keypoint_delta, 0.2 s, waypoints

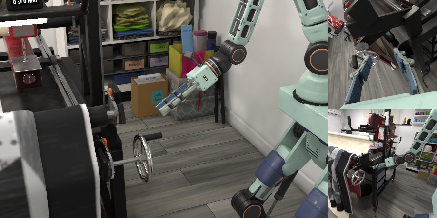R 12 649 1280, -77 55 -32, -16 32 93, 62. Camera 1597, 1 45 89, 100 -2 0

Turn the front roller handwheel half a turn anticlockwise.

R505519493501464480491484469
